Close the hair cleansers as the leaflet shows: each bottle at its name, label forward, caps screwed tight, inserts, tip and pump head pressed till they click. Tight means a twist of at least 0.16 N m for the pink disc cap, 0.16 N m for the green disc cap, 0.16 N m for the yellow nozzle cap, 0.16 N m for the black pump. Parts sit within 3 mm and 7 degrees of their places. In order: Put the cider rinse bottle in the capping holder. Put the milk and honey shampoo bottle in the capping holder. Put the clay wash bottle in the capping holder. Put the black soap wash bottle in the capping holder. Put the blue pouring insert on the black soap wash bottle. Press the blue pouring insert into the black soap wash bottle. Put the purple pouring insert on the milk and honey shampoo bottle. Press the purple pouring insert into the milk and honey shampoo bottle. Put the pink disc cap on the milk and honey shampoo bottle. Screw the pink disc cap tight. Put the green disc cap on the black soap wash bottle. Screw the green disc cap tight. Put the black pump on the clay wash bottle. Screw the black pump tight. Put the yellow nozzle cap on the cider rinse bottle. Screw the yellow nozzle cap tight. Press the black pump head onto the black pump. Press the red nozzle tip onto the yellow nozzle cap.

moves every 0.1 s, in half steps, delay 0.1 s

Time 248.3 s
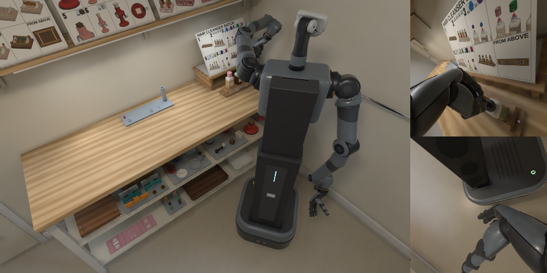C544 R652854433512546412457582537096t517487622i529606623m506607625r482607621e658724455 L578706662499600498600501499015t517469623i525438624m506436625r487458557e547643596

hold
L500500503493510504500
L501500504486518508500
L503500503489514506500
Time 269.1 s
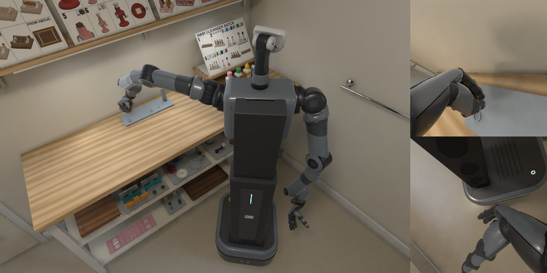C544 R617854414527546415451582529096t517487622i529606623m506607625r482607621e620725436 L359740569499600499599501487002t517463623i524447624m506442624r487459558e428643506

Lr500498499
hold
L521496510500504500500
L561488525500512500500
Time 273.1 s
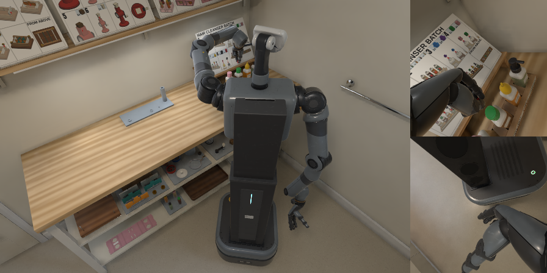C544 R617854414527546415451582529096t517487622i529606623m506607625r482607621e620725436 L549702643499600500509501400001t517462623i524448624m506443624r486457557e486639555

L576498532501516499500
L544522519
L517528509503502500500
Lt500496499i500501500m500504498
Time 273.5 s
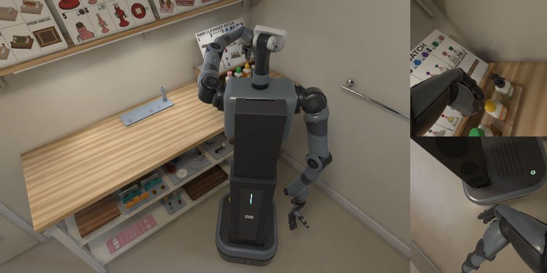C544 R617854414527546415451582529096t517487622i529606623m506607625r482607621e620725436 L563704648499600500500500400001t517462623i524448624m506443624r486457557e503646557

L497504500t499497499i500500501
Lr500501501
hold
Lt500496499i500501499
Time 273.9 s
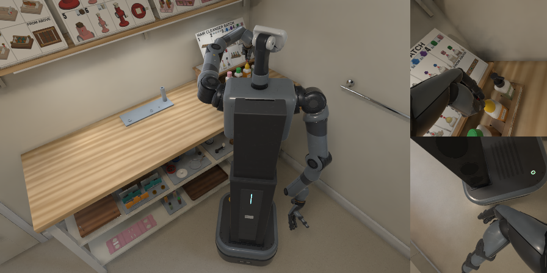C544 R617854414527546415451582529096t517487622i529606623m506607625r482607621e620725436 L563705648499600501500501400001t517463623i524447625m506443624r486458557e504647557

hold
L497500503
hold
hold
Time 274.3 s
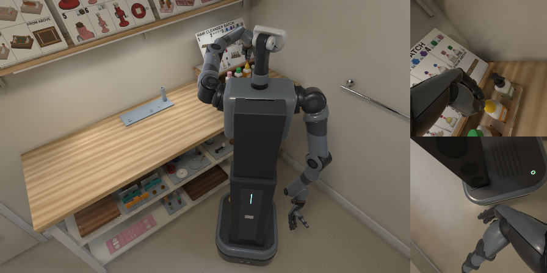C544 R617854414527546415451582529096t517487622i529606623m506607625r482607621e620725436 L562705649499600501500501400001t517463623i524448624m506443624r487458558e504647557

hold
L500502500503500497500
L499506499504500496500
L497508497
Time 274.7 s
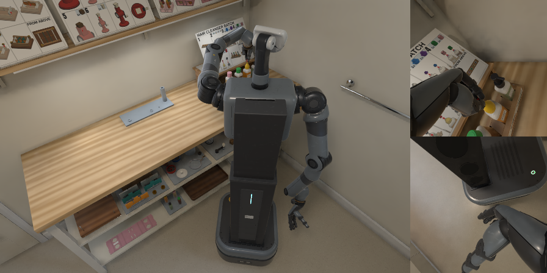C544 R617854414527546415451582529096t517487622i529606623m506607625r482607621e620725436 L563706649500600503500503400001t517463623i524448624m506443624r487458558e503647557

L499506499501500499500
L500506500
L501508499
L501506499
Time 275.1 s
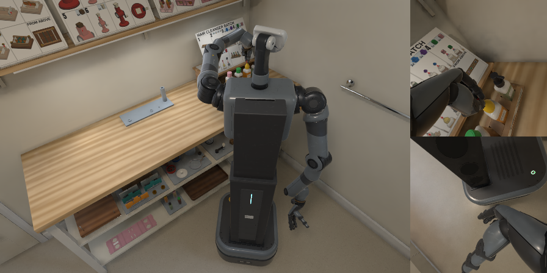C544 R617854414527546415451582529096t517487622i529606623m506607625r482607621e620725436 L562707649501600504500504400001t517463623i524448624m506443624r487458558e502647557

hold
hold
L500508500t500492498i500502500m500505498r500500501
L500512500t501486495i500505498m500508496
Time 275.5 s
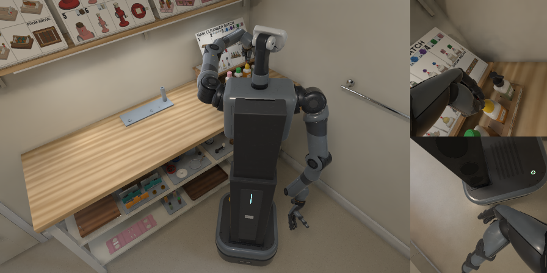C544 R617854414527546415451582529096t517487622i529606623m506607625r482607621e620725436 L563708649501600504500504400001t517463623i524448624m506443624r487458558e502647557

L500514500t501484494i500506498m500509496r500500499
L499516501t501483493i499507497m500510495r500499499
L499518501t501481492i499507497m500512494
L499520501t501481492m500513494r500499499
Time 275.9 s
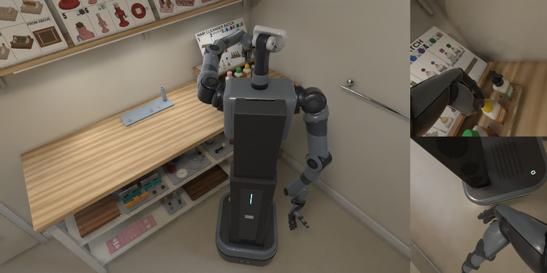C544 R617854414527546415451582529096t517487622i529606623m506607625r482607621e620725436 L563709649502600504500504400000t518460622i524451623m506443623r486457557e502648557

L499518501m500513493r500500499
Li500502499m500514493
hold
hold
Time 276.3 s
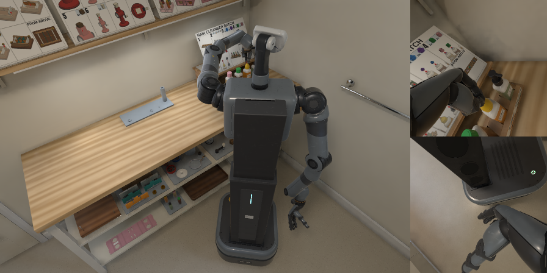C544 R617854414527546415451582530096t517487622i529606623m506607625r482607621e620725436 L563710649501600504500504400000t519458621i523454621m506442624r486457556e502648557

L500518503
L500520503
L499522501t498484493i500501500
L497522503t498486494i500504498
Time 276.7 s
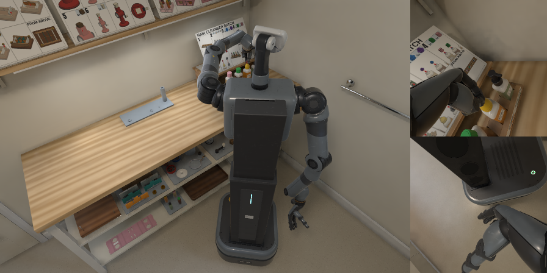C544 R617854414527546415451582530096t517487622i529606623m506607625r482607621e620725436 L563710648501600504500504400000t519457621i523454621m506443623r486457556e503649557

L499520504m500513494
hold
hold
Lt499483492
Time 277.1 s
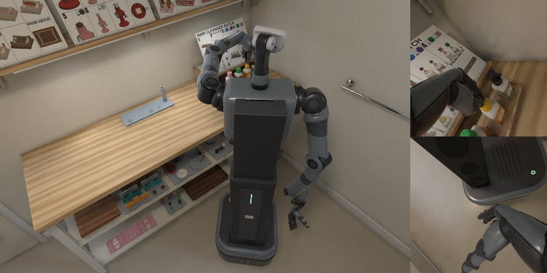C544 R617854414527546415451582530096t517487622i529606623m506607625r482607621e620725436 L563711649501600504500504400000t518459622i523455621m506443623r486457556e503649557

L499514501
L499504501
L499498501
L499496501t500484494
L499494501
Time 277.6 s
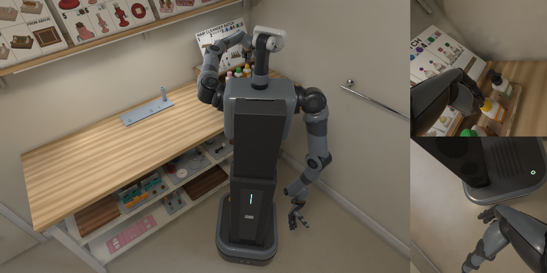C544 R617854414527546415451582529096t517487622i529606623m506607625r482607621e620725436 L563711649501600504500504400000t517459621i523455621m506442624r486457556e502649557

Lt499489496i500500501m500512494
Lt503486495i500501500m500510495
Lt503485494i500502499m500511495
Lt503482492i500504498m500512494
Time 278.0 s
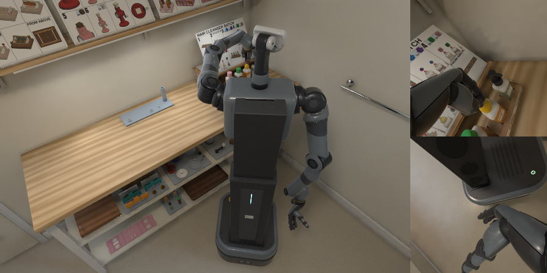C544 R617854414527546415451582529096t517487622i529606623m506607625r482607621e620725436 L563710649501600504500504400000t516459622i523454622m506443624r486457556e502648557

Lt503480491i500505498m500513493
hold
L500500500i500506498m500514493
Lt503480491
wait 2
Lt502488495i500503498m500508496
L499498499t500499500i500501500m500501500
Lt500501500i500499500m500499500
